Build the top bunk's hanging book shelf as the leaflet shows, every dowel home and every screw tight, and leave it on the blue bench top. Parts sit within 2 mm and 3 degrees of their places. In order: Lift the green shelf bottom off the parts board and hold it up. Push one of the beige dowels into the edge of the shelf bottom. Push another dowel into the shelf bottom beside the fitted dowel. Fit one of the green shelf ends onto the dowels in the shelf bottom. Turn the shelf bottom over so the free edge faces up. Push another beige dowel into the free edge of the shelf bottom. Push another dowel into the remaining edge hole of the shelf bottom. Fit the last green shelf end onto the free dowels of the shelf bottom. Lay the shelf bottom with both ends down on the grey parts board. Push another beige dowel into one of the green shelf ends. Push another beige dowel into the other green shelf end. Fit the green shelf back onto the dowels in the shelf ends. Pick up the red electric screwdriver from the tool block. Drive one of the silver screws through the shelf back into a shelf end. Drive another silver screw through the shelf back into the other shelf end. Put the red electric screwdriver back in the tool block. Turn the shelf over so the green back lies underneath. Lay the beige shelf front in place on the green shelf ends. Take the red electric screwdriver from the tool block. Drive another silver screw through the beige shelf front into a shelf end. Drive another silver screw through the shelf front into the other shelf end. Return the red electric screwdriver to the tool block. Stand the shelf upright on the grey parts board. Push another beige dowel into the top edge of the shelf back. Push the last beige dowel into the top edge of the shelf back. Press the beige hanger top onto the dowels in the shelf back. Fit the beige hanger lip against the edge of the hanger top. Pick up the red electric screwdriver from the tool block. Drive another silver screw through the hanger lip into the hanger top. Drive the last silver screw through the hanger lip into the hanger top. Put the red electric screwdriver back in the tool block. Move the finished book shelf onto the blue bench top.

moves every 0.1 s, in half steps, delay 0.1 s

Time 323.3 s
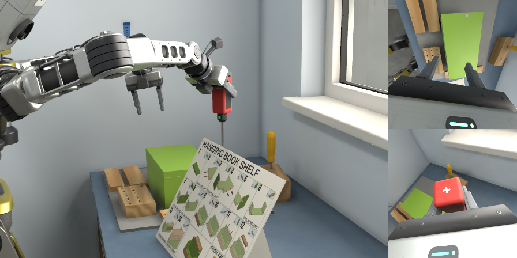C513 R523563631549557565580500440042e458526534 L463583682515598508599485497064e397546718

R503498451500508500500 L499500501 B500500523
R505498449500508500500 L497500503 B500500524
R506500448499508501500 L499500501500498500500 B500500525
R506498448500510500500 L499500501 B500500525
R505498446500510500500 B500500524
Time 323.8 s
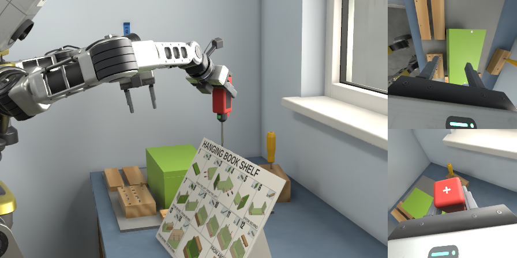C513 R523563633548558566581500441042e460528534 L455584692514598510599485507064e387546721

R505498444500510500500 B500500524
R507498442500510500500 B500500525
R507500445500510500500 L499500501 B500500525
R506498448500508500500 B500500525
R505498446500508500500e480518464 B500500525
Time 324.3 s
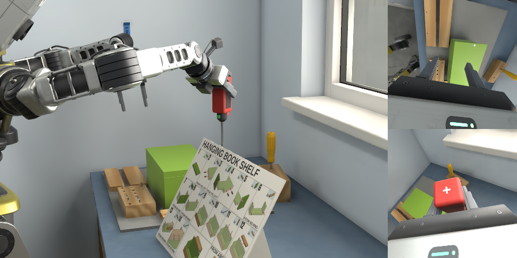C513 R523563633548557566581500441042e462534533 L447584701513598511597485516064e376546723

R507498445500510500500e479520462 B500500525
R507498445500510500500e480526464 B500500524
R507500445500510500500e480526467 L501500499 B500500524
R507498445500510500500e479530465 B500500523
R505498446500510500500 L501500499 B500500523
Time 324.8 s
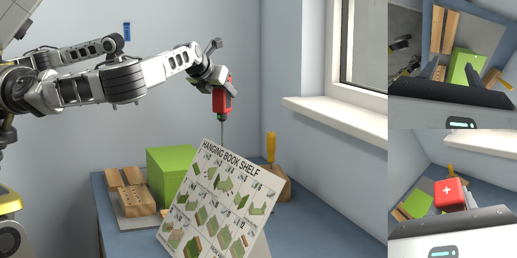C513 R523563633548557566581500441042e464541533 L439584708512598512596485525064e366546724

R506498448499510499500 B500500522
R506498451500508500500 L501500499500502500500 B500500522
R506498451500508500500 L501500499 B500500521
R505500452500508500500 L502500496 B500500520
R505498455500508500500 L502500496 B500500519
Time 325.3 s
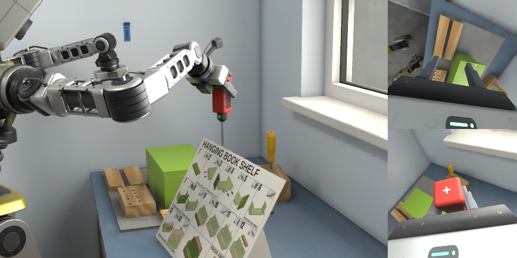C513 R523563633548557566581500441042e465550534 L431584714511598513593485532064e357546725

R505498455500508500500 L503500497 B500500518
R506498456500508500500 B500500517
R505500458500508500500 L503500497500502500500 B500500516
R503498462500506500500 B500500516
R503498465500506500500 L503498497 B500500515
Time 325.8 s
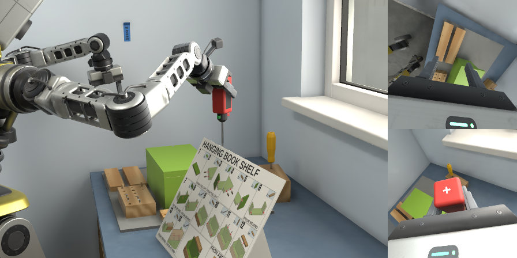C513 R523563632549557566580500440042e465558536 L425584718511598514592485537064e350546724

R504498466500506500500e489528494 B500500513
R504500466500506500500 L504500499 B500500511
R503498470500506500500 L506500497500502500500 B500500510
R503498473 L504500496 B500500509
R502498476500504500500 L503500497 B500500508
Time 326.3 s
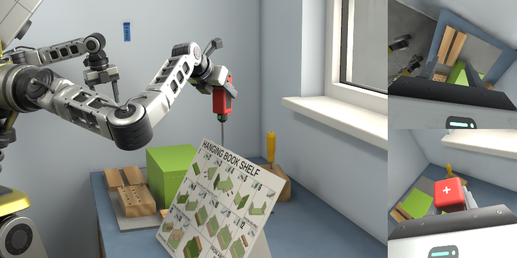C513 R523563630549557565580500440042e465565538 L422584720510598514590485540064e347546723

R502500479500504500500 L503500497 B500500507
R502498482 L503500497 B500500506
R501498486500502500500 L504500499500502500500 B500500504
R502498487500504500500 L504500499 B500500503
R500498489 L504500496
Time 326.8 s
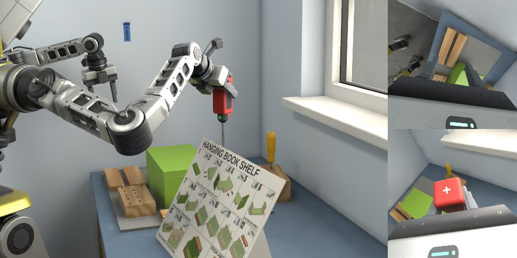C513 R523563629550557565579500439042e465567539 L420584721510599514590485541064e346546722

R500498492 L504500496
R499498493 L504500499500502500500
L503500500
R499498499
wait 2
R518508519500506500500
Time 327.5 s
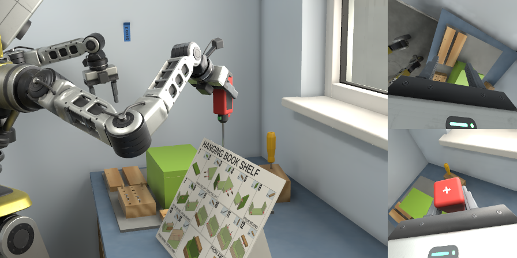C513 R523563628550557565579500439042e464568539 L421584720510599514590485541064e346546722

R539518540500514500500
R558526558500520500500
R569530569500524500500
R572534575500526500500
R573534577499526499500e550420584
